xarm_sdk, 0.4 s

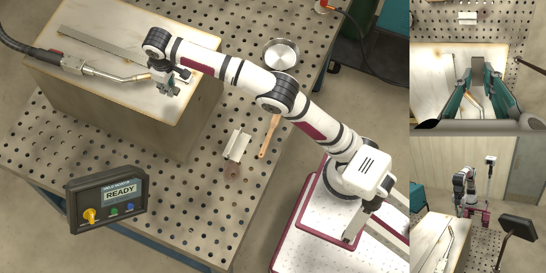R 856 64 436, 0 0 -100, 0 100 0, 23. Camera 304 742 1976, 22 -34 -91, -90 -43 -6
arm.set_servo_cartesian([855.8, 63.6, 435.9, -179.8, -0.1, -179.9])
arm.set_gripper_position(165)

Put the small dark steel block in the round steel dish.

arm.set_servo_cartesian([827.5, 25.0, 440.6, -180.0, 0.2, -177.5])
arm.set_gripper_position(0)
